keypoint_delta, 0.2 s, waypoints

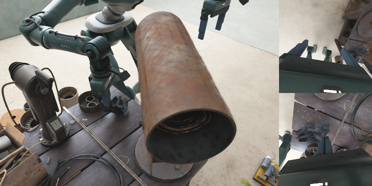R -107 528 556, 6 100 -5, -20 -4 -98, 2. L 277 354 775, 0 100 0, -73 0 -69, 110. Camera 668, 1 66 76, 100 -2 0

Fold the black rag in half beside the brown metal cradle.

R502501520500499482502497491
